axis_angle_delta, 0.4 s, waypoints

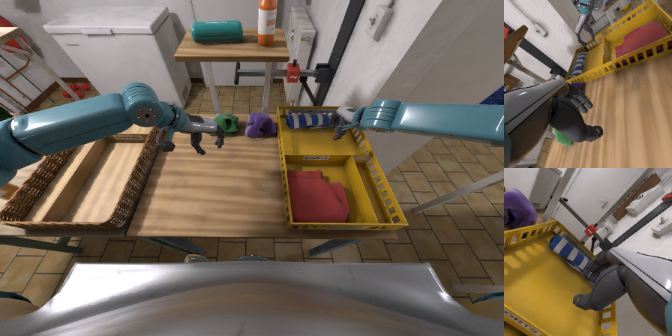R 588 -311 123, 14 0 -99, 99 -1 14, 42, tips 15 18 124, 22 75 125, 4 75 125. L 474 133 162, 0 0 -100, -57 82 0, 40, tips 15 -19 124, 21 -75 125, 4 -74 126. Base. Head 0 57. Camera 127 0 582, 54 0 -84, 0 -100 0

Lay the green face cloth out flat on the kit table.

right position: 0.0 0.0 0.0; rotation: -0.91 0.09 -0.40 0.1; gripper: 4.2; thumb: 0.0 0.0 0.0; index: 0.0 0.0 0.0; middle: 0.0 0.0 0.0
left position: 0.0 0.0 0.0; rotation: -0.99 0.04 -0.10 0.1; gripper: 4.0; thumb: 0.0 0.0 0.0; index: 0.0 0.0 0.0; middle: 0.0 0.0 0.0
base: -0.1 9.9 -0.2
